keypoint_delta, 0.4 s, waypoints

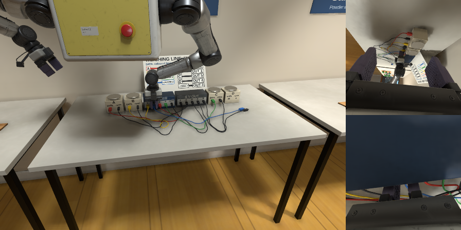R -118 490 1044, 0 100 -1, 99 0 16, 17. L -575 241 939, 47 88 7, -15 0 99, 94. Base. Camera 1270, -1 47 88, 100 2 0

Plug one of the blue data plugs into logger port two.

R499499507516500505483500500 L500500501 B500500500
